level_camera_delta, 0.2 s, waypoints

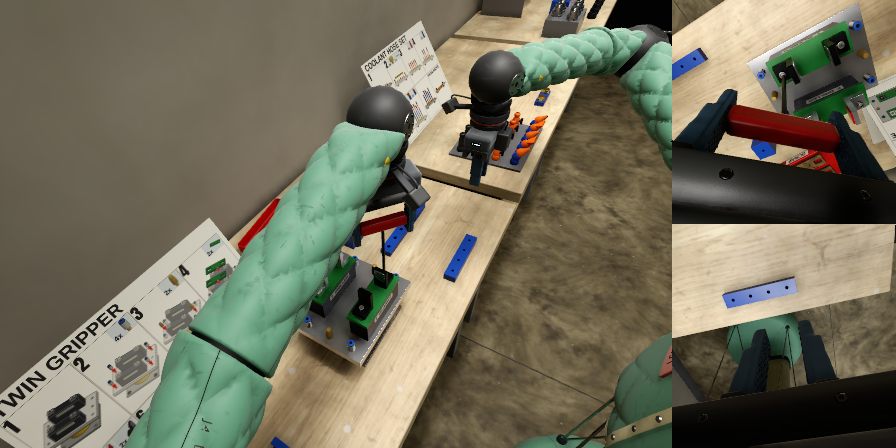R 246 519 649, 0 100 -1, 56 1 83, 28. L 30 469 457, 0 100 0, -96 0 -28, 83. Base. Camera 738, -7 70 72, 99 11 0

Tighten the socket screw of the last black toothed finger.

R500500500500500500500 L501485499500465500477 B500500500
